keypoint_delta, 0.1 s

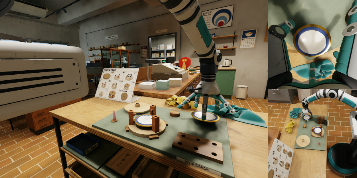R 337 250 563, 0 100 0, 54 0 84, 140, tips 0 -78 147, 112 -36 130, 46 63 147, -46 63 147, -112 -37 129. Base. Camera 325, -1 22 98, 100 4 0

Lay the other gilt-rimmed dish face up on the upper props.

R501512500497500496502500503i499500500m500500500r500500500l500500501 B500500500
